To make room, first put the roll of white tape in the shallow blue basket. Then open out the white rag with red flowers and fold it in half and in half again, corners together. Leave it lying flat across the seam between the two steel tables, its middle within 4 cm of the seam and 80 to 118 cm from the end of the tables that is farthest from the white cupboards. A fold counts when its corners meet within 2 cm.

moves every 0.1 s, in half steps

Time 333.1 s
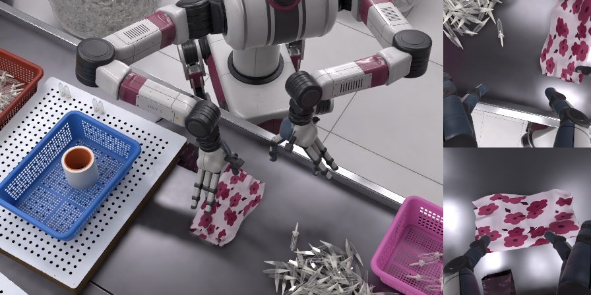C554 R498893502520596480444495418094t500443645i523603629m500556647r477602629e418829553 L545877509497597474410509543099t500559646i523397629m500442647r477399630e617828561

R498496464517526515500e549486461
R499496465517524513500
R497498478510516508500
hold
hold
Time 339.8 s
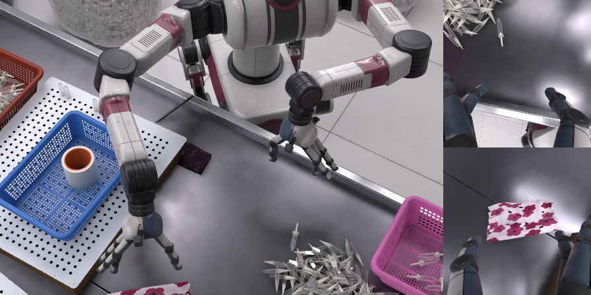C554 R454874437503585448400498491126t500425645i523603629m500574647r477602629e430827544 L544877509497597474410509543099t500559646i523397629m500442647r477399630e617828561

R539448578516488501500e473476528
R539450578516488501500
R539450580515488501500e478484523
R541448579515486501500e483496516
R538452574515488501500e488504509
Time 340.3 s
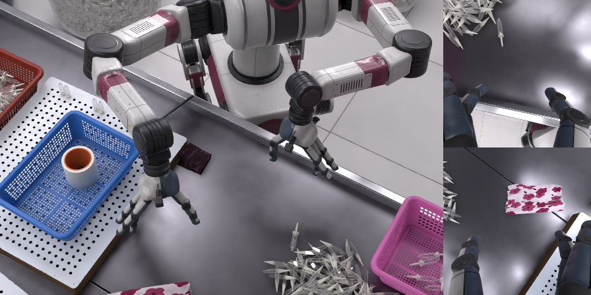C554 R464860458507591458402498480126t500424645i523603629m500574647r477602629e423822551 L545877509497597474410509543099t500559646i523397629m500442647r477399630e617828561

R522470546513492501500
hold
hold
hold
hold
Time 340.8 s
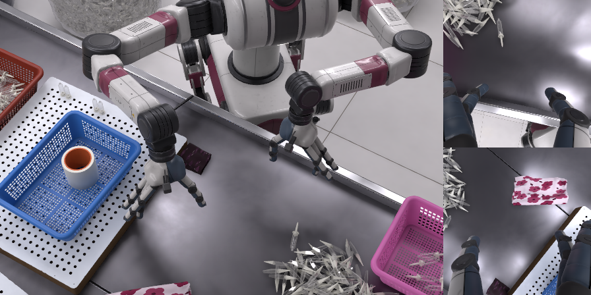C554 R467856464507593463403499477126t500424645i523603629m500574647r477602629e422822551 L544877509497597474410509543099t500559646i523397629m500442647r477399630e617828561

R502502500
hold
R502502500
hold
R502502500
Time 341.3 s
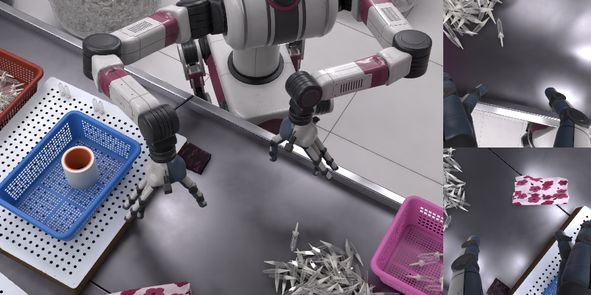C554 R467857464507593463403499477126t500424645i523603629m500574647r477602629e423822551 L545877509497597474410509543099t500559646i523397629m500442647r477399630e617828561

hold
hold
hold
